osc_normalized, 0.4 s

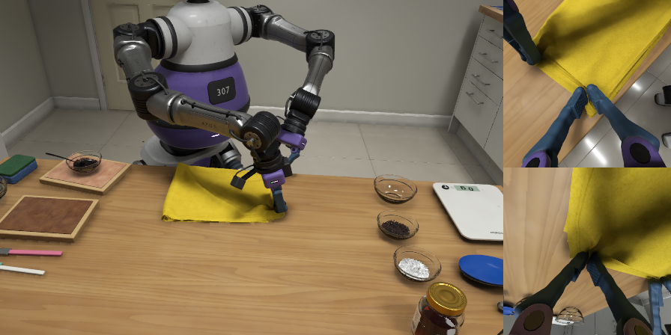R 695 -231 767, 14 23 -96, -85 53 0, 2. L 584 -148 768, 13 -63 -77, -98 -19 0, 1. Camera 1231 -802 1356, -64 56 -53, 65 76 2

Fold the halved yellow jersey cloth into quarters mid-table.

[0.128, -0.044, 0.047, 0.178, -0.137, -0.134, 1.00, 0.190, 0.001, 0.044, -0.046, -0.016, 0.078, 1.00]
